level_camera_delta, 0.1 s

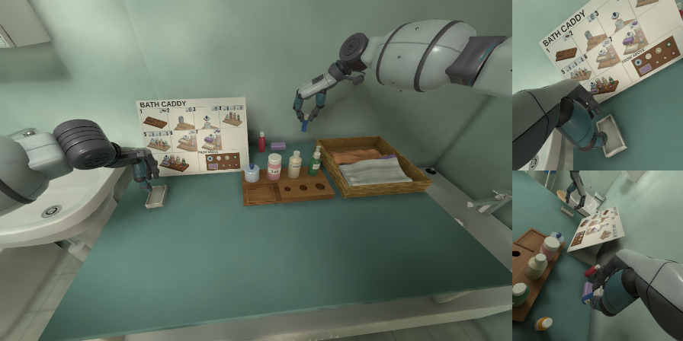R 201 324 694, 3 99 16, -99 0 15, 10, tips 21 40 153, 30 73 154, 5 69 155. L -364 442 448, 0 100 -1, 17 -1 -99, 41, tips 22 -27 153, 30 -88 155, 5 -89 154. Base. Head -6 41. Camera 528, 0 66 75, 100 0 0

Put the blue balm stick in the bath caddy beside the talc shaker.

R482482462499497500490t500514496i500492497m501495498 L500500500500500500501t500500500i500500500m500501500 B500500500
